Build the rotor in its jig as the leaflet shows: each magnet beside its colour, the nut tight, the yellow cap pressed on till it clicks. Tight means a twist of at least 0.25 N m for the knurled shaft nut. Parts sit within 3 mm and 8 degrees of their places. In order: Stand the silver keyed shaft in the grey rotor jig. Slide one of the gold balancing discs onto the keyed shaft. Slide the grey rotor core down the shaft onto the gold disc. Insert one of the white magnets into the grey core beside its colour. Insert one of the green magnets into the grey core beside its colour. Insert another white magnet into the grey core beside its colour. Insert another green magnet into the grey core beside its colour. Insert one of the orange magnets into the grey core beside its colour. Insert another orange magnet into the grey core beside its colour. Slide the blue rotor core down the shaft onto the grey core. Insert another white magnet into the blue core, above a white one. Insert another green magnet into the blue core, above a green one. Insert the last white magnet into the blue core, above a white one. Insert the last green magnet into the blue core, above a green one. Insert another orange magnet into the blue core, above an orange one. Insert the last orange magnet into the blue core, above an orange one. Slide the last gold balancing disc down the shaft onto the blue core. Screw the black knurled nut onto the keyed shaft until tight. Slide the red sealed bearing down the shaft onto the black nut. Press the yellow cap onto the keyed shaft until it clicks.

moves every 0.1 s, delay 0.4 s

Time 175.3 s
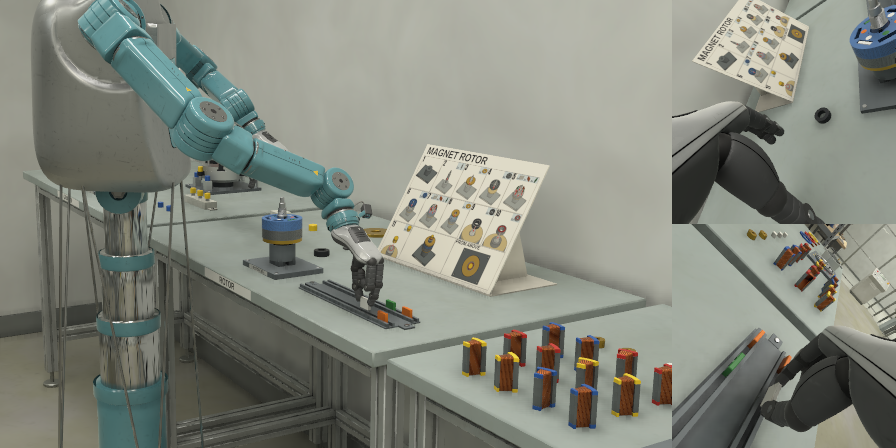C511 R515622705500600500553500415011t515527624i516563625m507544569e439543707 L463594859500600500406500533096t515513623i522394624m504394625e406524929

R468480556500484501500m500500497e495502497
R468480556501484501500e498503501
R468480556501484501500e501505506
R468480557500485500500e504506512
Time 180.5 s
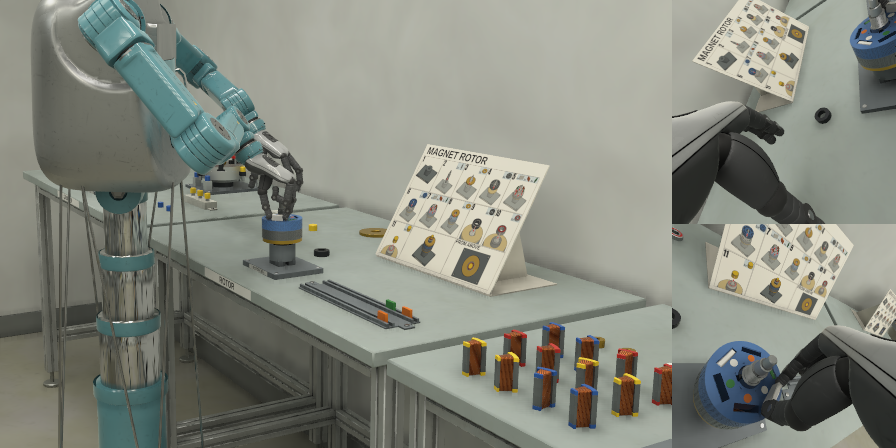C511 R469599788500600500597500477012t516528625i515564626m507545562e437552721 L465593859500600500406500533096t515513623i522394624m504394625e408524929

R500499499t500491500i500510500m500499505 L519483500
R500498499t500487500i500514500m500499506 L508493500
R503494497500501500500t500492500i500510500m500500507
R506490492500503500500t500497500i500503500m500500506
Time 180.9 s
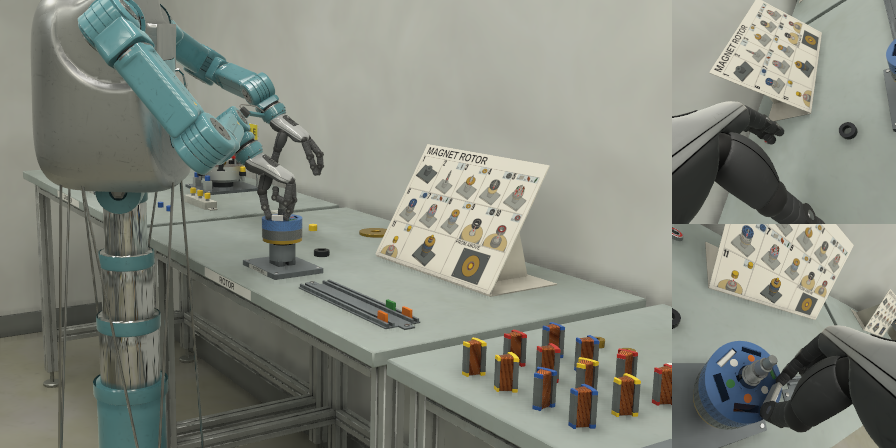C511 R469599788500600500597500477015t516526625i515566625m507545562e437552721 L478583859500600500406500533096t515513623i522394624m504394625e414522927

R515489480500506500500t500501500m500500505e504491487 L500500500
R526491467500510500500m500499504e504487478
R534493457500513500500
R536495453500514500500
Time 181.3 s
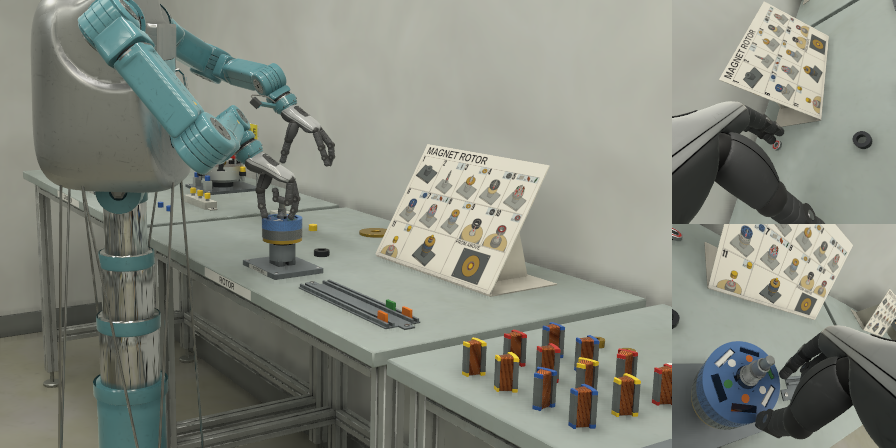C511 R470598788500600500597500477031t516515625i515578625m507544568e438552721 L483578859500600500406500533096t515513623i522394624m504394625e417522926

R536495451500514500500
R537494451500514500500e500485478
R537495451500515499500e502485482
R537495452500515499500 Le501496501
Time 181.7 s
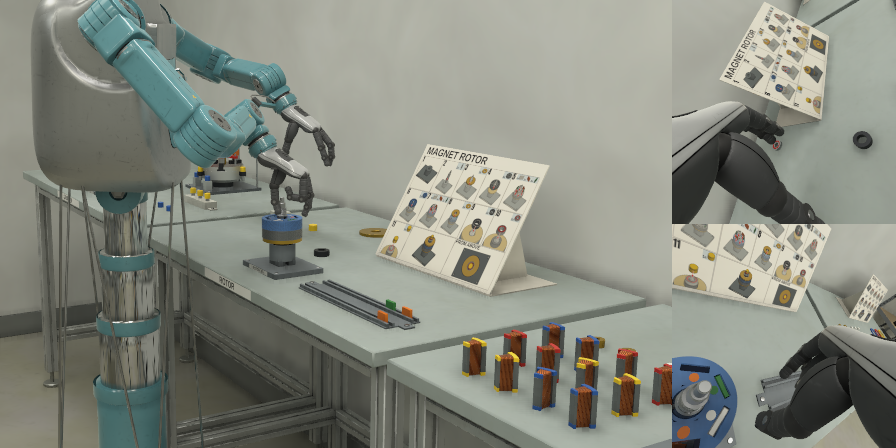C511 R479594775500600500593500464030t516516625i515578626m507543574e439547713 L483578859500600500406500533096t515513623i522394624m504394625e417522926

R537495452500514500500
R537494452500514500500
R536495451500514499500
R536494452500514499500
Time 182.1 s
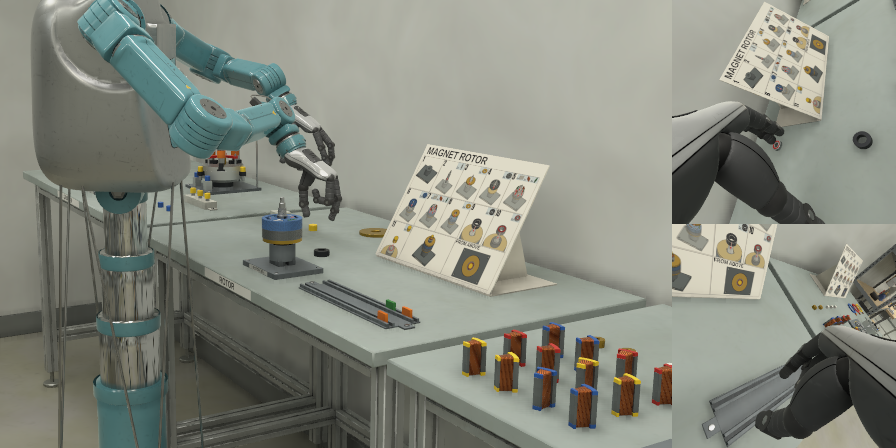C511 R495592755500600500584500445030t516516625i515578626m507543574e438541704 L483578859500600500406500533096t515513623i522394624m504394625e417522926

R536494453499514500500
R535494454499514500500
R530495460500512499500
R523496470500509499500
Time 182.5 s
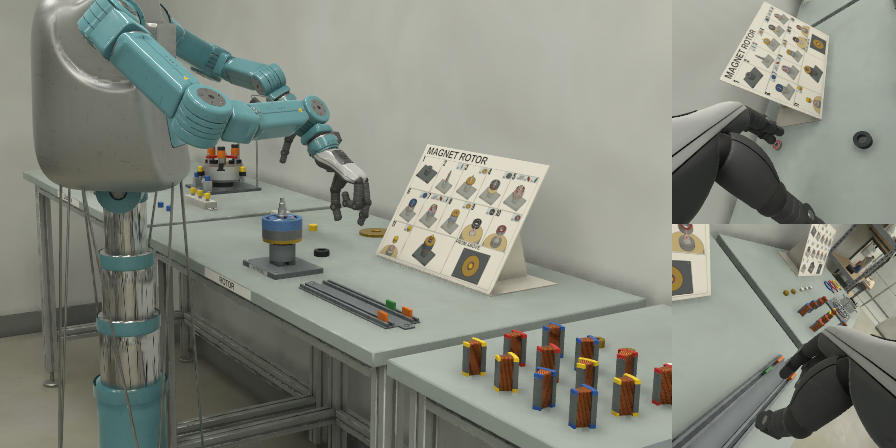C511 R510590734500600500571500429030t516516625i515578626m507543574e440536700 L483578859500600500405500533096t515513623i522394624m504394625e417521926

R514498482499506499500
R506499493
hold
hold
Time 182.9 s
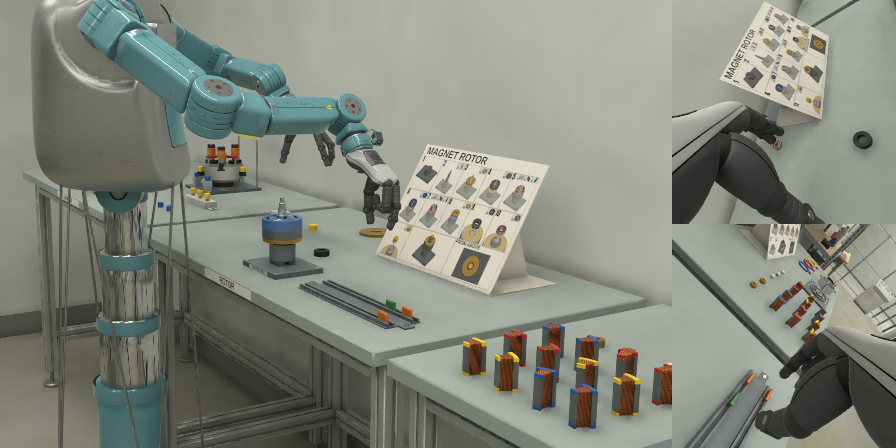C511 R524588715499600501555501417030t516516625i515578626m507543574e444532703 L483578859500600500406500533096t515513623i522394624m504394625e417521926

hold
hold
R500502500 L500502500
R500506500e500510501 L500507500e498512499
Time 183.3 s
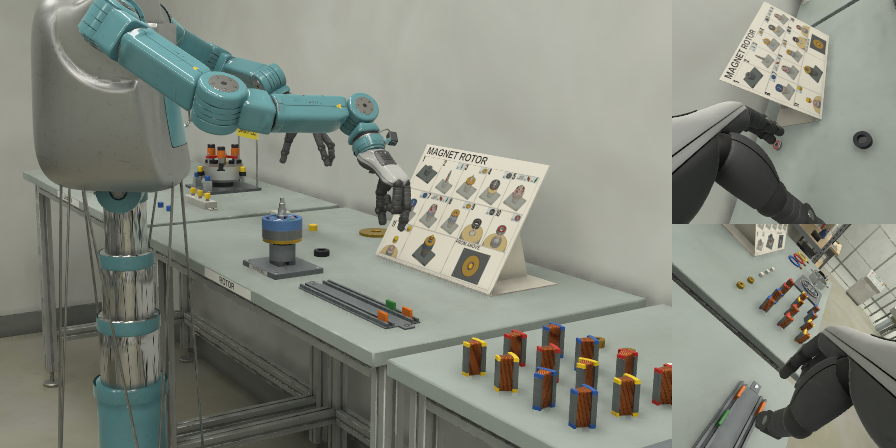C511 R528587710500600500551500414030t516516625i515578626m507543574e446531705 L483578859500600500406500533096t515513623i522394624m504394625e417521926

R500514501e498523504 L500514500e497523499
R500521501e497533506 L500521500e496529499
R501526500e497535508 L501525500e497531498
R500526500500500501500e498533507 L500526500e497530498
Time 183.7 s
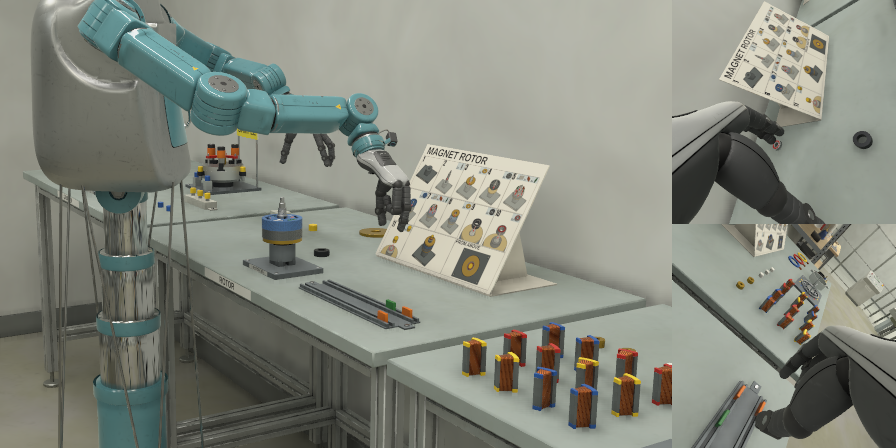C511 R528587710500600500551500414030t516516625i515578626m507543574e446531705 L483579859500600500406500533096t515513623i522394624m504394625e417521926

R500523500e499530504 L500523500e498527499
R500520500e499529503 L500520500e499526500
R500521500e498529502 L500520500e499526500
R500522500e498530503 L500522500e499526500
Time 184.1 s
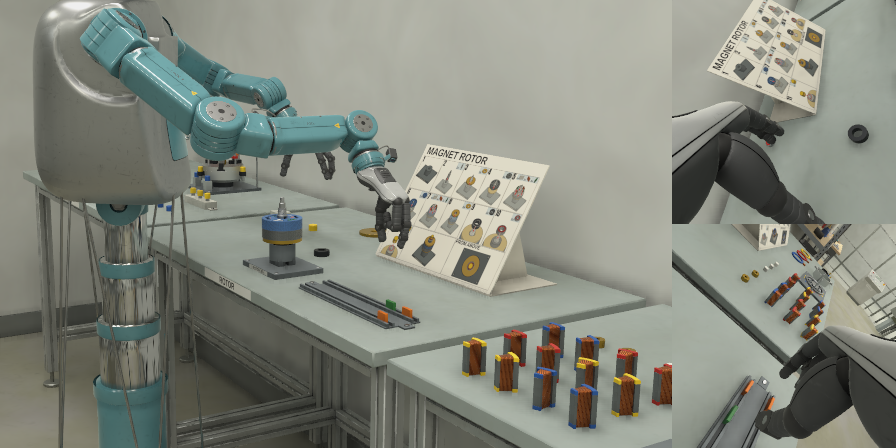C511 R528597710500600500551500414030t516516625i515578626m507543574e445543707 L483588859500600500406500533096t515513623i522394624m504394625e416532926

R500522500e498531504 L500522500e499526499
R500521500e498530504 L500521500e499526499
R500520500e499529504 L500520500e499526500
R500520500e499531505 L500520500e499526500
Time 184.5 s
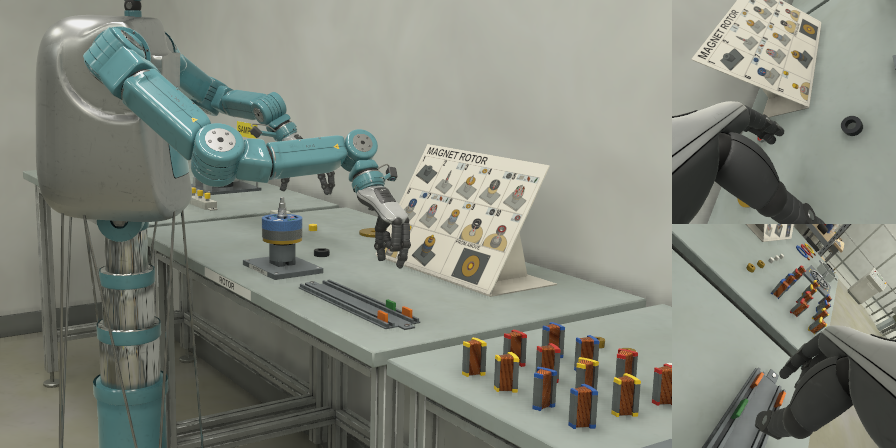C511 R528606710499600500551500414030t516516625i515578626m507543574e445556709 L483597859500600500406500533096t515513623i522394624m504394625e415543925

R501516500e499531505 L500516500e500525500
R500509500500500499500e499525507 L500509500e499520500
R500502500e498513506 Le498510499
hold
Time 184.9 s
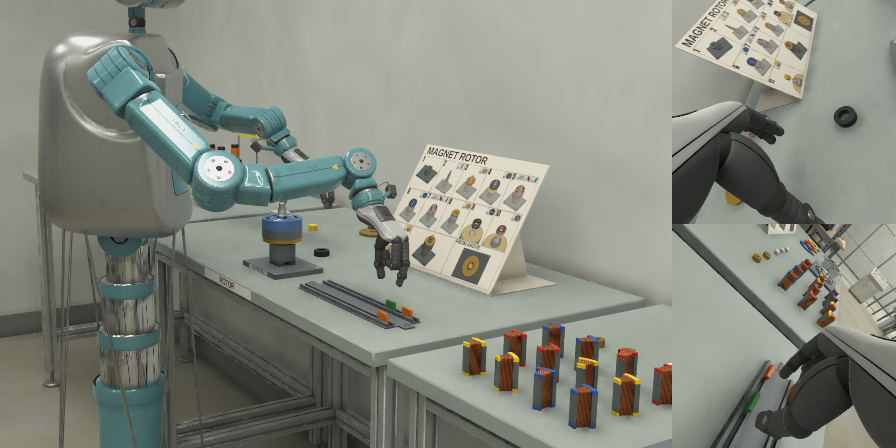C511 R528615710499600500551500414030t516516625i515578626m507543574e444568710 L483606859500600500406500533096t515513623i522394624m504394625e415554925

hold
hold
L500501500
hold
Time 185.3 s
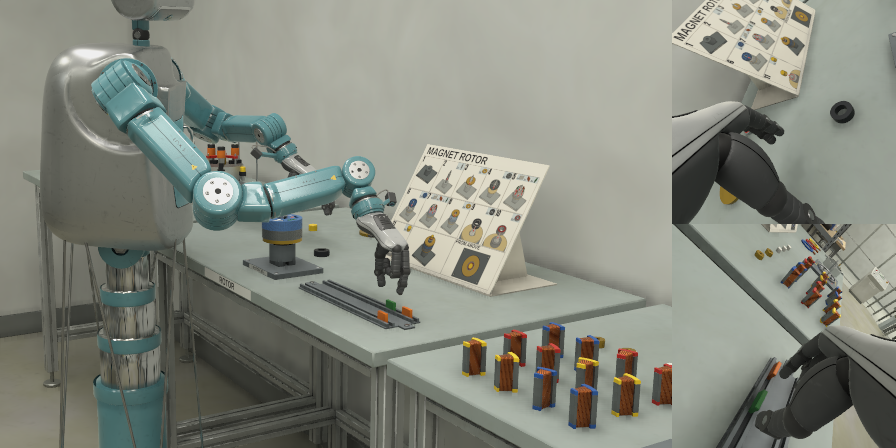C511 R528618710500600500551500414030t516516625i515578626m507543574e444578713 L483609859500600500406500533096t515513623i522394624m504394625e415562925

hold
hold
hold
hold
hold
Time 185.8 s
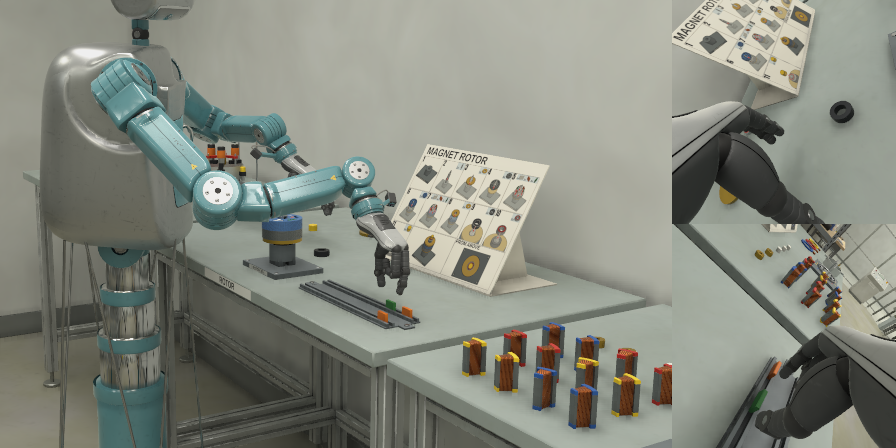C511 R528618710500600500551500414030t516516625i515578626m507543574e444578713 L483609859500600500406500533096t515513623i522394624m504394625e415562925

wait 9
R500509500t500504500i500496500
R501518500t500505500i500495500
R500520500i500495500
R500516500t500505500i500495500
R500509501t500505500i500495500
Ri500495500
R500500500t500505500i500494500
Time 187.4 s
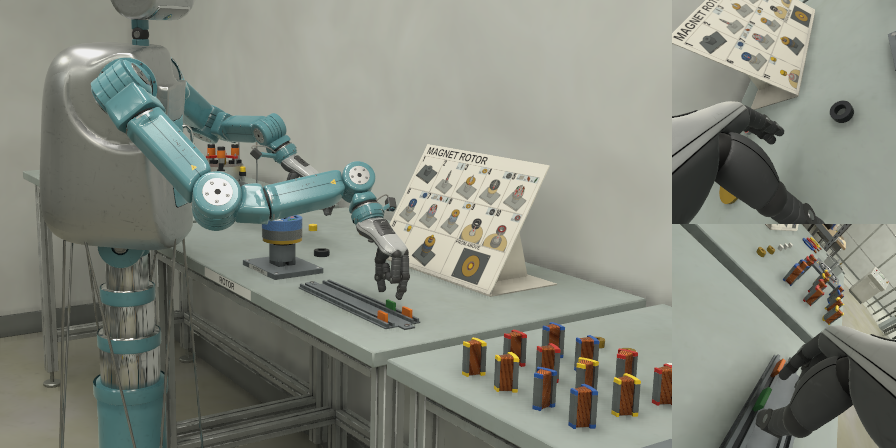C511 R528622710500600500551500414025t516518625i515575626m507543574e444579714 L483609859500600500406500533096t515513623i522394624m504394625e415562925

Rt499505500i500494500
Rt499505500i500494500
Rt500501500i500498500
Rt501505498i501495498
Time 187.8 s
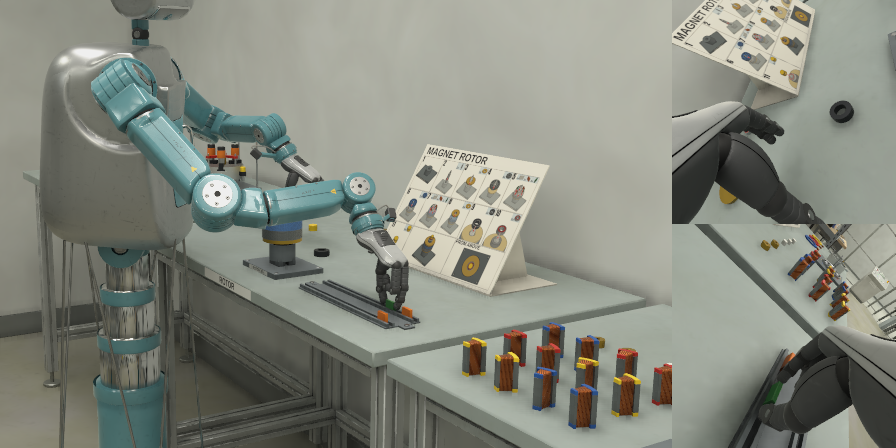C511 R528626710500600500551500414017t516524625i515569626m507543574e443580715 L483609859500600500406500533096t515513623i522394624m504394625e415562925

Rt501510497i501490497m500500497
Rt501513496i502488496
R500499500m500500497
R500493501500499501500m500500497
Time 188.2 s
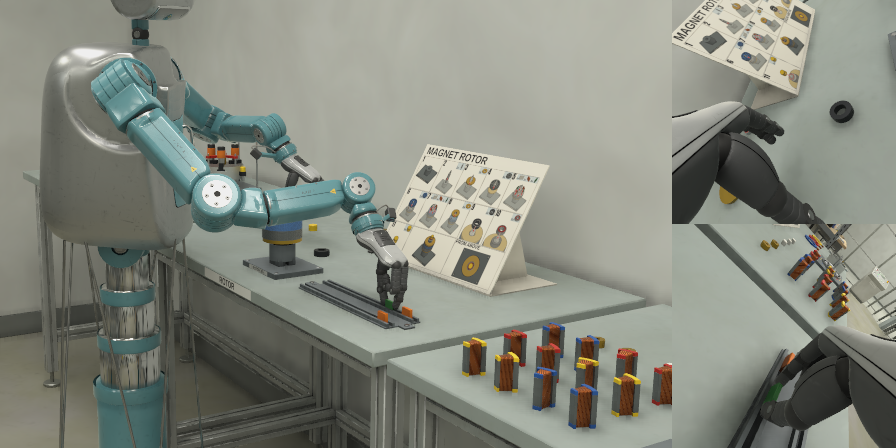C511 R528626710500600500551500414012t515527625i515565626m507543574e443580715 L483609859500600500406500533096t515513623i522394624m504394625e415562925

R498485503500498500500m500500497
R489481512500492500500m500500497
R478480524500485500500
R468479536500478500500m500500497
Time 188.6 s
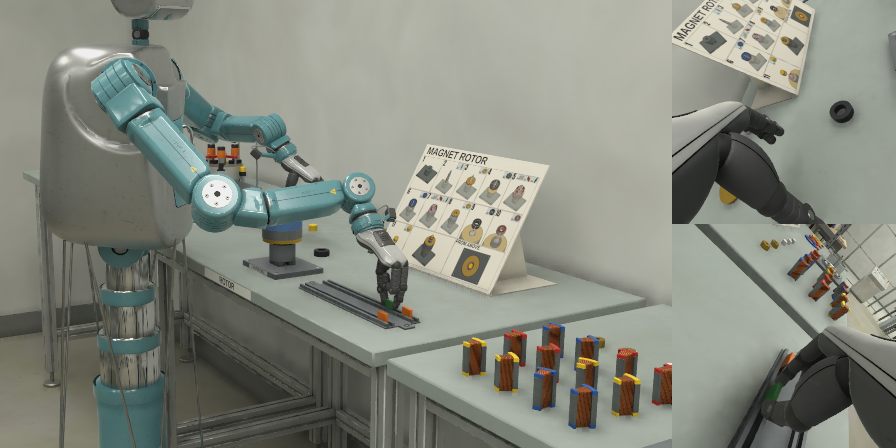C511 R528626710500600500551500414010t516528624i516564625m507543571e443580715 L483609859500600500406500533096t515513623i522394624m504394625e415562925

R463477544500472501500
R462475549500469501500e481504483
R462474550500468501500m500501498
R463474550500468501500
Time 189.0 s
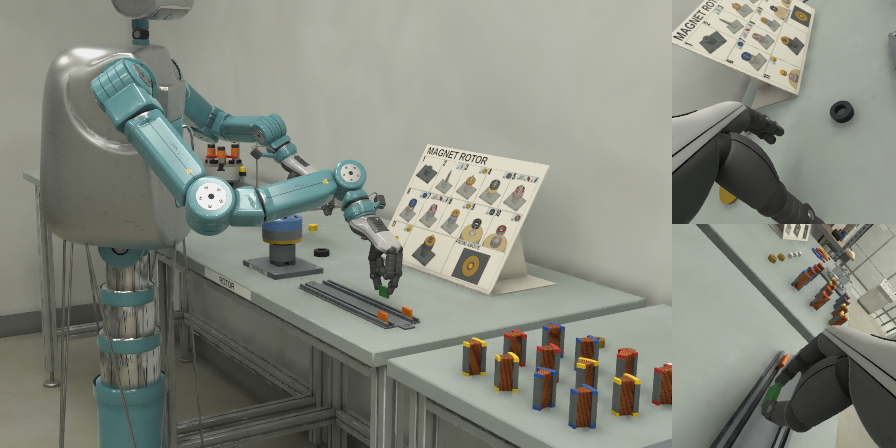C511 R524619715500600500560500420011t516528624i516564625m507543568e439581711 L483610859500600500406500533096t515513623i522394624m504394625e415562925

R465473551501468501500
R466472552501468501500m500501498
R467472552500467501500
R468471552500468501500
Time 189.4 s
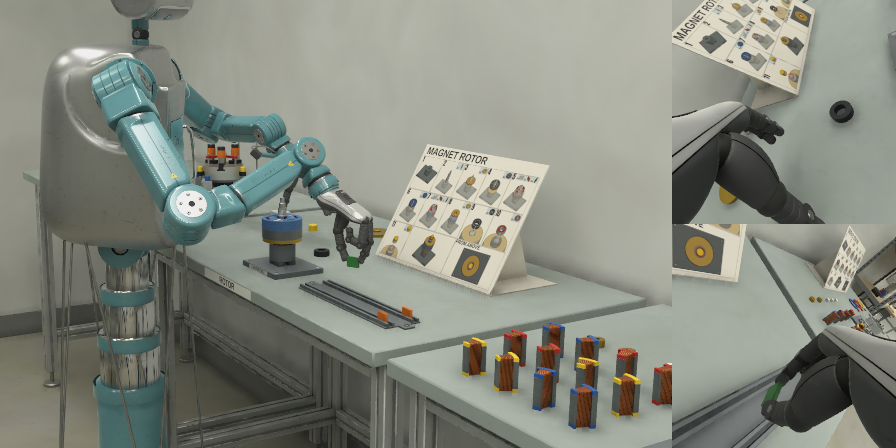C511 R508608735501600499588499452011t516528624i516564625m507544565e431584705 L483610859500600500406500533096t515513623i522394624m504394625e415562925

R468471552501469501500e521494515
R468471553501470501500
R468473554500470501500e529488523
R468476556500471501500e535477519
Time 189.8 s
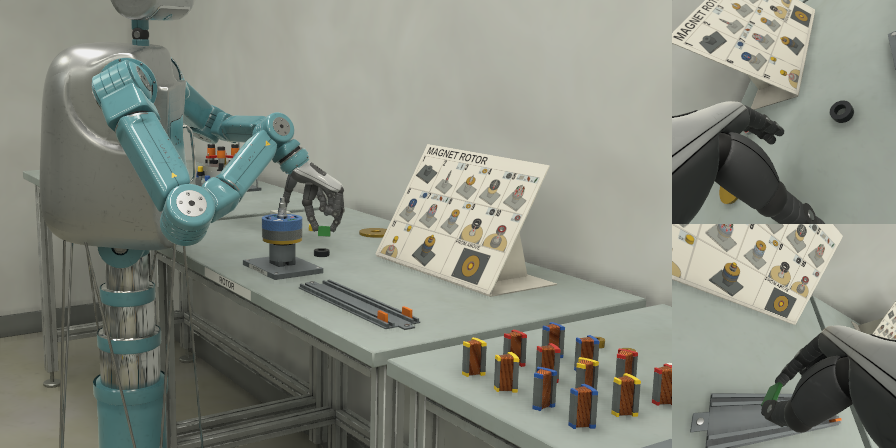C511 R494597756501600499600499496011t516528624i516564625m507545563e432584705 L483609859500600500406500533096t515513623i522394624m504394625e415562925

R467484555501473501500e535471515
R468503551501476501500e521486517
R472522544501481501500e504505519
R482532529501488501500e491514509
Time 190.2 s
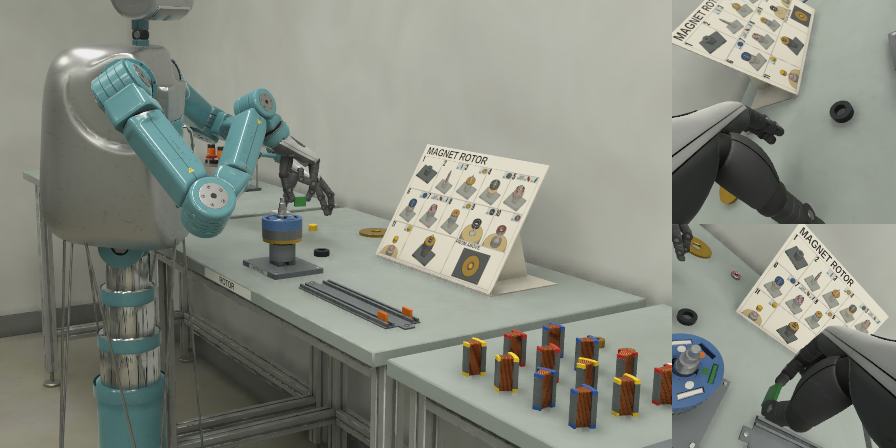C511 R481585778500600499592500539011t516528624i516564625m507545562e442580713 L483609859500600500406500533096t515513623i522394624m504394625e415562925

R491533514
R497522504
R499509501
hold
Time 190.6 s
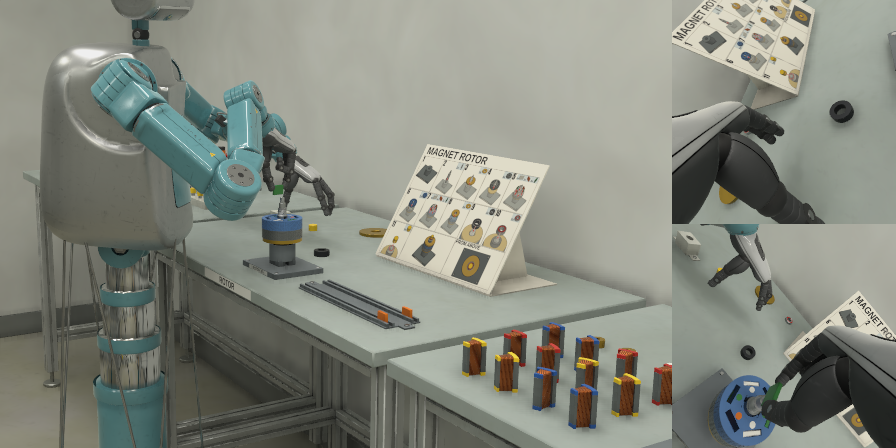C511 R468585799500600499574500568011t516528624i516564625m507545562e451575720 L483610859500600500406500533096t515513623i522394624m504394625e415562925

hold
R500500500500499500500
hold
hold
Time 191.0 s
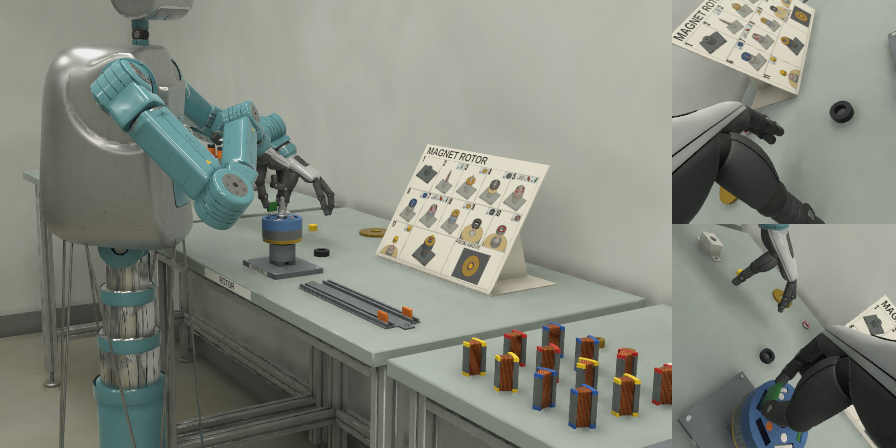C511 R466595803500600500571500571011t516528624i516564625m507545562e447579720 L483609859500600500406500533096t515513623i522394624m504394625e415562925

hold
Rt502511498
hold
hold
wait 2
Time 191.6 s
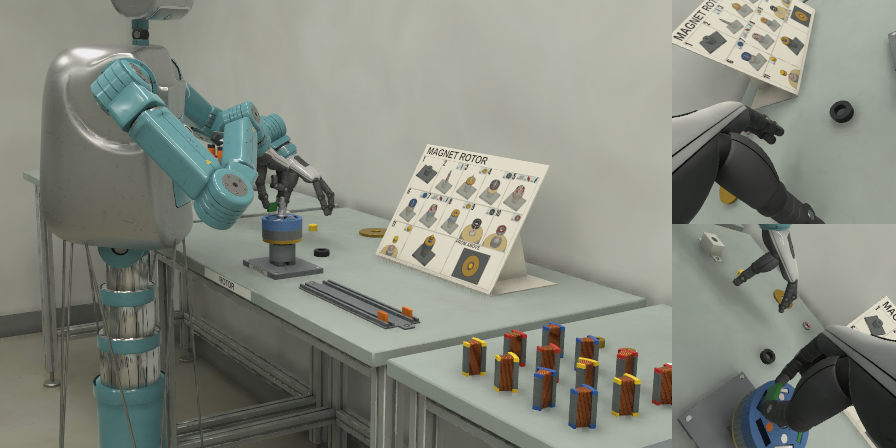C511 R466595803500600500570500571011t516528624i516564625m507545562e447579720 L483610859500600500406500533096t515513623i522394624m504394625e415562925

hold
hold
hold
hold
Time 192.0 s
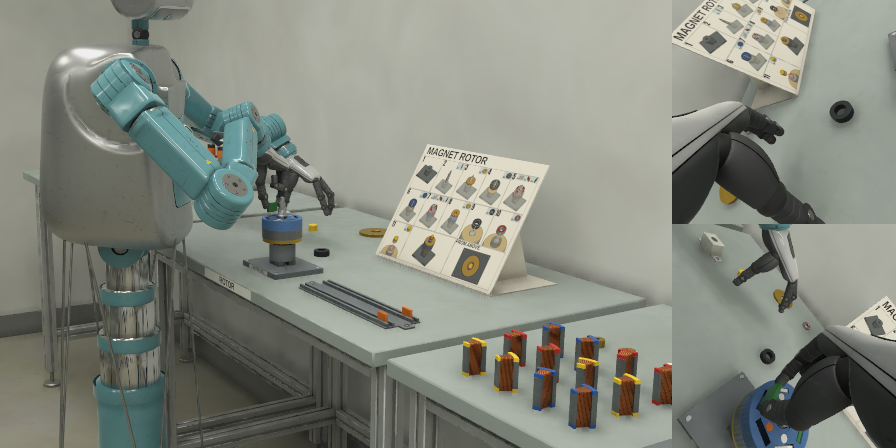C511 R466595803500600500570500571012t517528625i516564625m507545562e447579720 L483609859500600500406500533096t515513623i522394624m504394625e415562925

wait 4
R500504499499501498500
R500508499498502497500
R500510500
R500510500
R500506500500500499500
R500502500
hold
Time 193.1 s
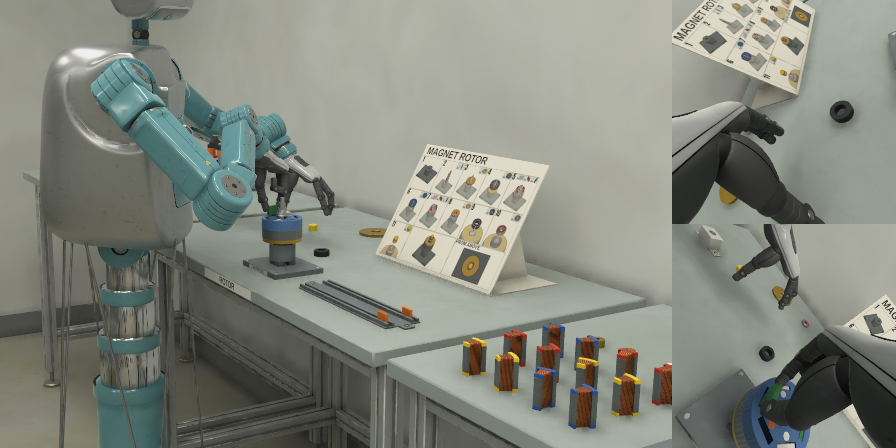C511 R466597802502600498571500570012t517528625i516564625m507545562e446579720 L483609859500600500406500533096t515513623i522394624m504394625e415562925

hold
hold
hold
hold
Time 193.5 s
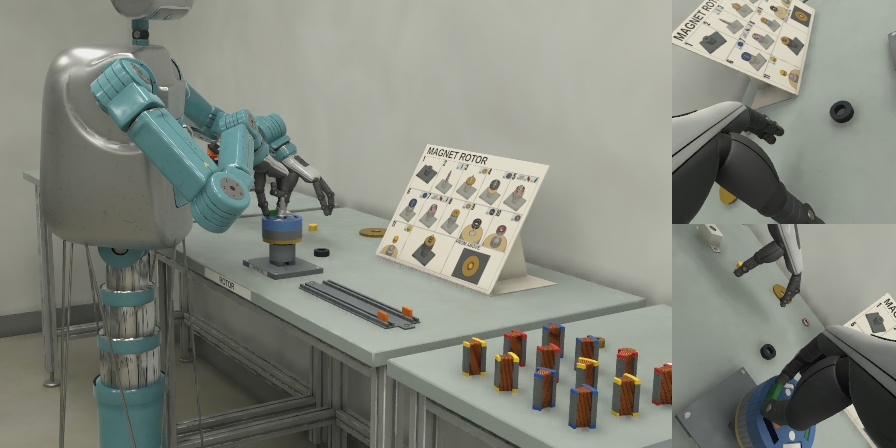C511 R466599802503600498571499570012t517528625i516564625m507545562e445580719 L483609859500600500406500533096t515513623i522394624m504394625e415562925

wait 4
Rt500512497
hold
Ri501489497
Rt500505499i500495499
R500501500t501500500i501500500
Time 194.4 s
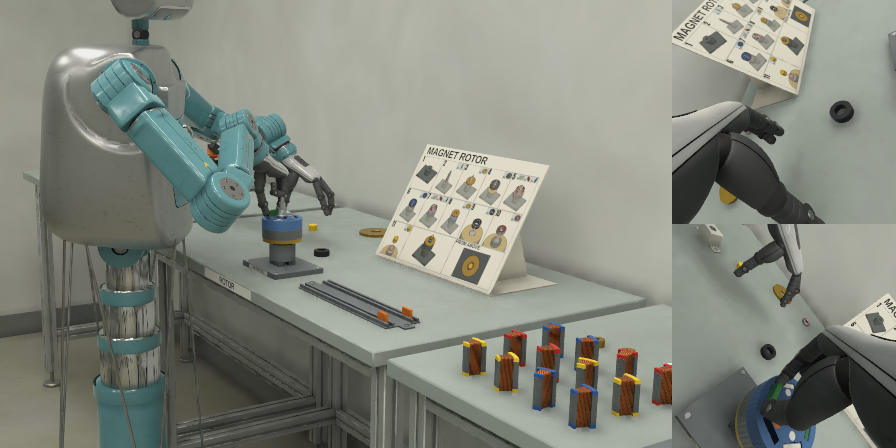C511 R466599803503600498571499570012t517528625i516564625m507545562e445580719 L483609859500600500406500533096t515513623i522394624m504394625e415562925

Rt501499500i501501500
Rt500498500i500501500
Rt500497500i500502500
Rt500496500i500503500
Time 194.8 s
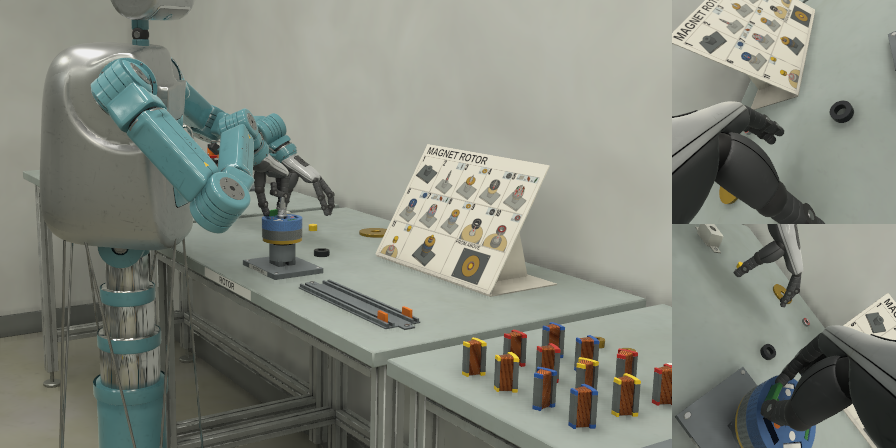C511 R466599803503600498571499570012t516528624i515564625m507545562e445580719 L483609859500600500406500533096t515513623i522394624m504394625e415562925

R500500500t500490500i500509500m500499505
R500498500t499488500i499510500m500499506
R500490499t499488500m499500506
R501480499500501500500t499496500m499500506
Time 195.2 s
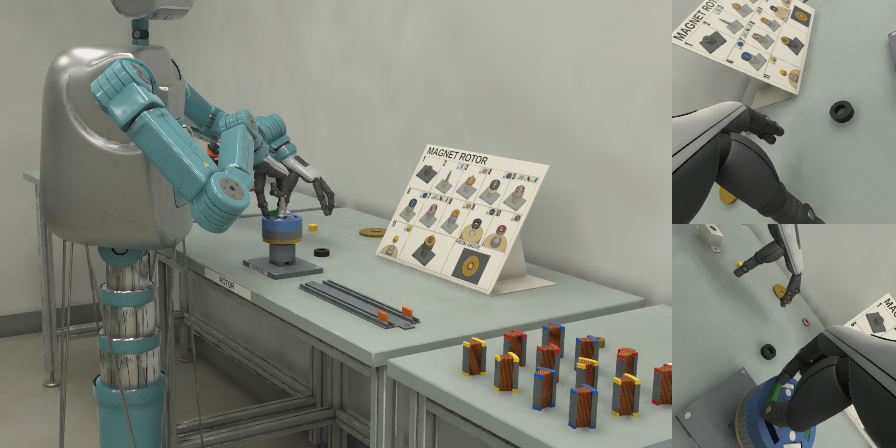C511 R466599803503600498571499570015t516526625i516566626m507545562e445580719 L483609859500600500406500533096t515513623i522394624m504394625e415562925

R509472491500506500500t500501500m500500505
R519469479500513501500t500503500m500499505
R529478466500520501500
R534493457500525500500
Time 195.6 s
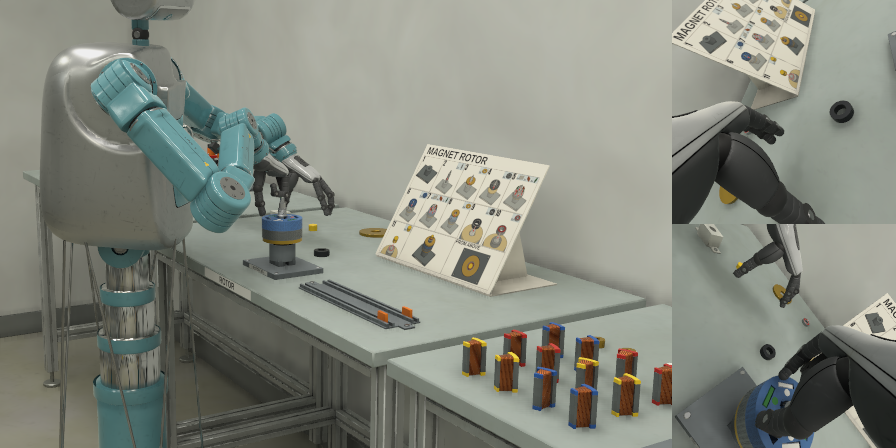C511 R466596802503600498571499570032t515513625i515576626m506544568e447579720 L483609859500600500406500533096t515513623i522394624m504394625e415562925

R536506452500527500500t500501500
R535512450500526500500
R534515450500525500500
R532517449500525500500e485497474
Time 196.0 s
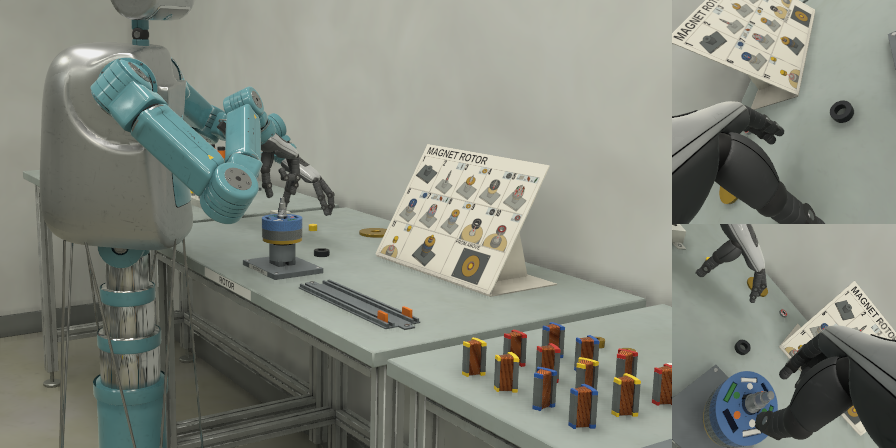C511 R473586794502600498582500557030t515515625i515577626m506543574e449575718 L483609859500600500406500533096t515513623i522394624m504394625e415562925

R530518449500524500500e485496476
R529518448500524500500
R528517447500523499500
R526517446499523499500
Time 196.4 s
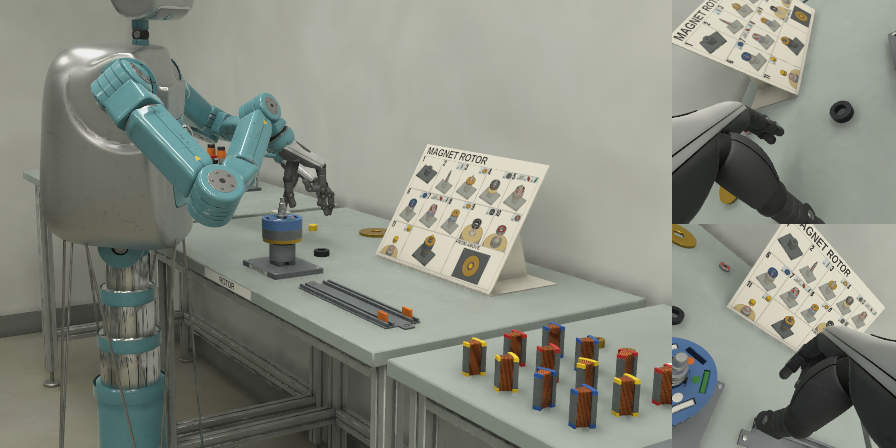C511 R487590774500600498597500522029t515516625i515577626m506543574e443575707 L483609859500600500406500533096t515513623i522394624m504394625e415562925

R525517446499523500500
R524517446500523500500
R524516445500523499500
R522516445500524499500e497496494
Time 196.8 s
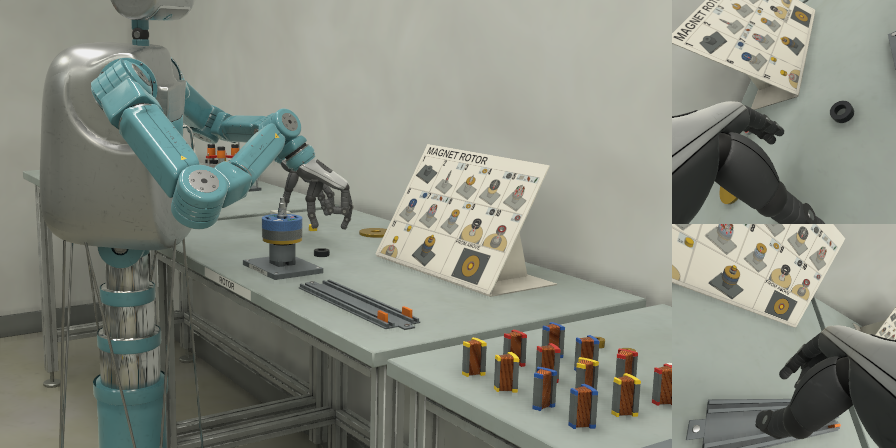C511 R501599749500600499599500483029t515516625i515577626m506543574e435574696 L483609859500600500406500533096t515513623i522394624m504394625e415562925

R522516444500524499500
R522516444500524499500
R520517447500523499500
R519517449500523499500
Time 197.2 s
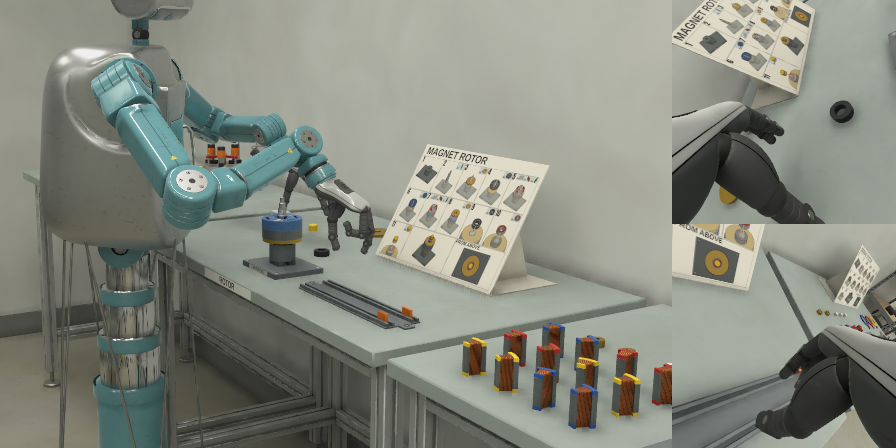C511 R510605728499600499589501455029t515516625i515577626m506543574e433573694 L483609859500600500406500533096t515513623i522394624m504394625e415562925

R515516458500519499500
R511515471499514500500
R506511485499508500500
R503505496
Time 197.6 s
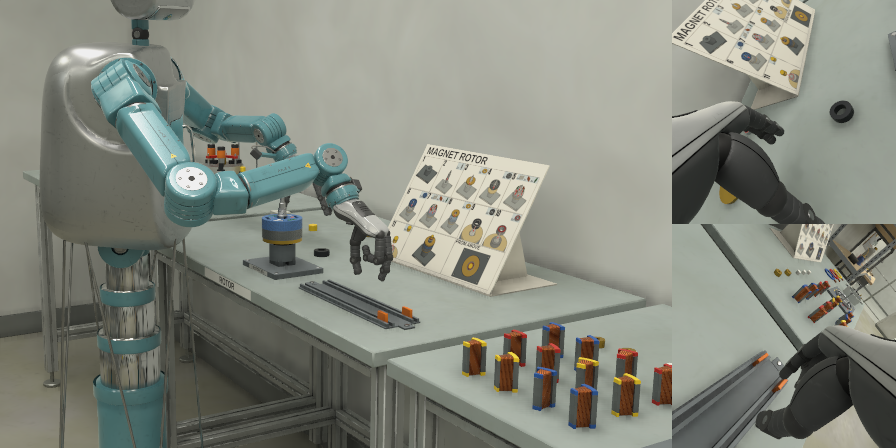C511 R518612705499600500569501427029t515516625i515577626m506543574e434572694 L483609859500600500406500533096t515513623i522394624m504394625e415562925

hold
hold
R500500500
R500500500
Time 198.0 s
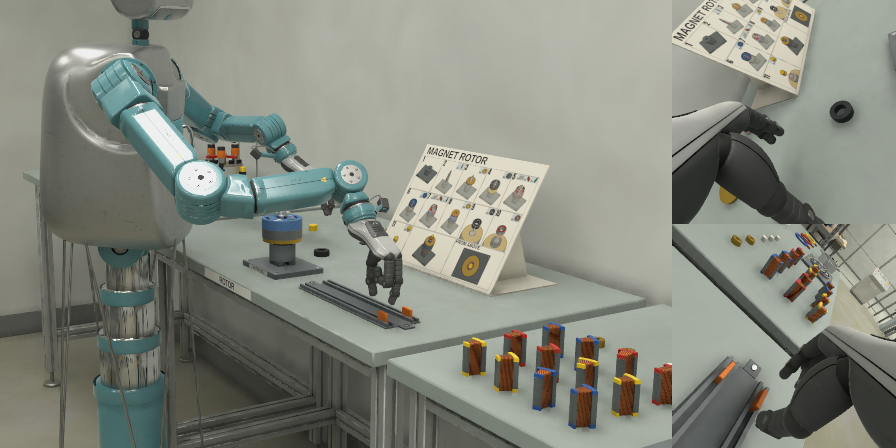C511 R523618691499600500551501414029t515516625i515577626m506543574e439572698 L483610859500600500406500533096t515513623i522394624m504394625e415562925

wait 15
R500509500500500499500t500505500i500495500
R499517500
R499519500t500505500i500494500
R500515500t500504500i500494500
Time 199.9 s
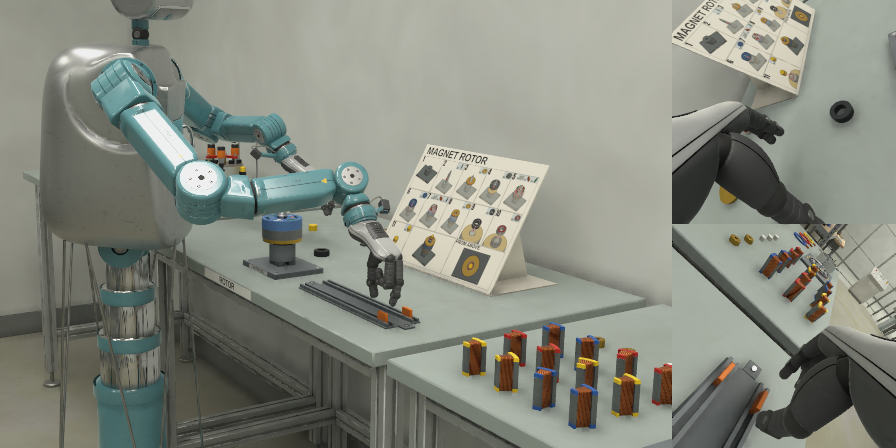C511 R523618691499600500551500414029t515516625i515577626m506543574e439572698 L483609859500600500406500533096t515513623i522394624m504394625e415562925

R500509501t500504500i500494500
Rt500504500i500494500
Rt500505500i500494500
Rt499505500i500494500
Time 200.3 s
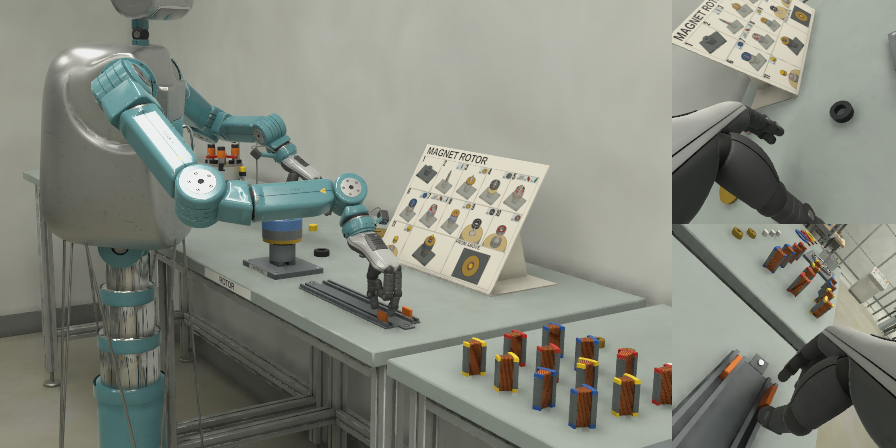C511 R523625691500600500551500414021t516522625i515571626m506543574e438574699 L483609859500600500406500533096t515513623i522394624m504394625e415562925

Rt499505500i500494500
Rt500503499i501496499
Rt501507498i501492497m500500498
R500499500t501512497i502488496m500500497
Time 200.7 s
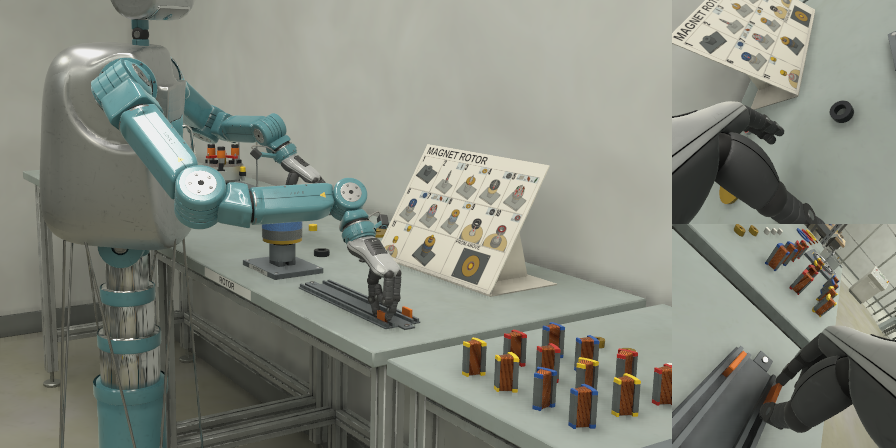C511 R523626691500600500551500414013t516526625i515565626m506543574e438574699 L483609859500600500406500533096t515513623i522394624m504394625e415562925

R500494500t501513496
R499488503500498500500t502514497i502488497m500500497e499495493
R495486512500490500500t501513497m500500497
R490487524500481500500i502487496m500500497
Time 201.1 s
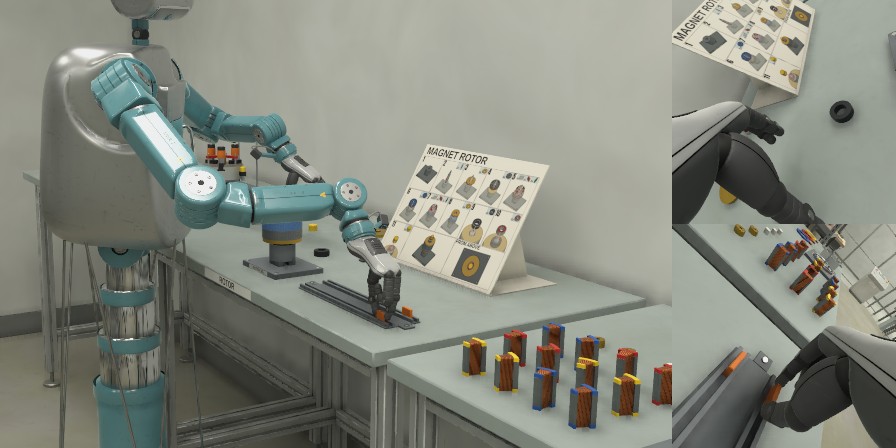C511 R523626691500600500551500414012t515526625i515563625m506544573e438574699 L483609859500600500406500533096t515513623i522394624m504394625e415562925

R485488535500473500500m500500497
R483486542500468500500
R482486545501465501500m500500497
R483485545501464501500
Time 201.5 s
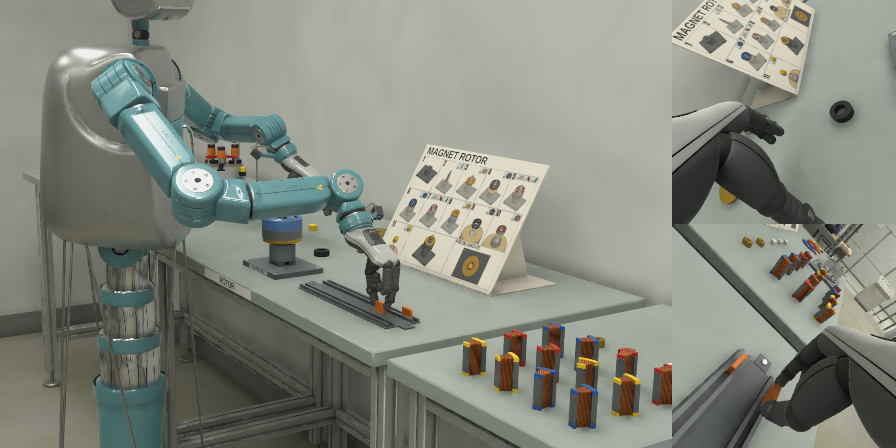C511 R522621695500600500559499419011t515527624i516563626m506544570e436573696 L483610859500600500406500533096t515513623i522394624m504394625e415562925

R483485546501463500500m500500497e491489486
R482486546501463500500e495488488
R482486546501464501500
R482485547501464501500m500501498
